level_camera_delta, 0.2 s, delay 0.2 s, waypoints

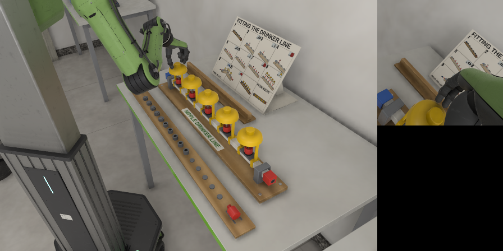R -87 606 1170, 0 100 2, 72 -2 70, 48, tips 15 15 124, 24 79 125, 7 78 126, -10 41 63. Base. Camera 786, -4 63 77, 100 7 0

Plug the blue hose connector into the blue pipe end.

R499471500501500501501t500499500i500500500m500500500r500499502 B500500500
